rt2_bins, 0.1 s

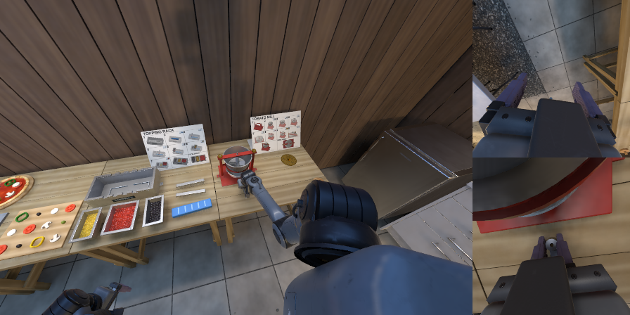R 294 -641 818, 16 -27 -95, -86 -51 0, 23. L 569 59 1015, 0 0 -100, 0 -100 0, 94. Base. Head -74 48. Camera 182 -76 1748, 19 -64 -74, -96 -28 0

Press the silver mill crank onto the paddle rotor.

0 128 128 132 128 128 128 254 128 128 128 128 128 128 0 128 128 128 128 128
